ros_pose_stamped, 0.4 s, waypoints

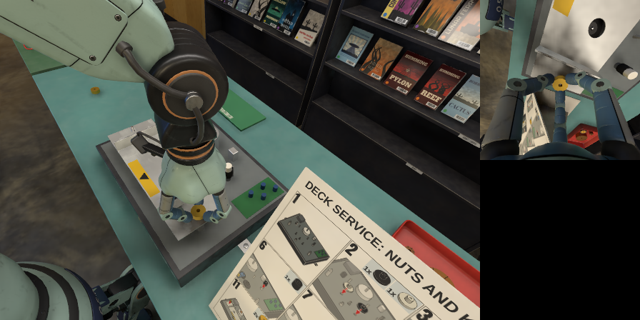R 257 -93 913, 0 0 -100, 98 -17 0, 21, tips 0 -19 145, 16 9 145, -16 10 145. Base. Camera 138 -286 1295, 49 45 -75, 72 -69 6
pose: {position: {x: 0.2571, y: -0.0931, z: 0.9127}, orientation: {x: -0.766, y: -0.643, z: 0.001, w: 0.000}}
gripper: {position: 0.0212}
thumb: {thumb_x: 0.0000, thumb_y: -0.0188, thumb_z: 0.1454}
index: {index_x: 0.0163, index_y: 0.0089, index_z: 0.1454}
middle: {middle_x: -0.0157, middle_y: 0.0095, middle_z: 0.1453}
base: {forward: 0.0000, left: 0.0000, turn_left: 0.000}

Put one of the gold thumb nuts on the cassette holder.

pose: {position: {x: 0.2572, y: -0.0932, z: 0.9102}, orientation: {x: -0.766, y: -0.643, z: 0.001, w: 0.000}}
gripper: {position: 0.0062}
thumb: {thumb_x: 0.0000, thumb_y: -0.0127, thumb_z: 0.1434}
index: {index_x: 0.0071, index_y: 0.0051, index_z: 0.1414}
middle: {middle_x: -0.0081, middle_y: 0.0043, middle_z: 0.1413}
base: {forward: -0.0001, left: -0.0001, turn_left: 0.000}
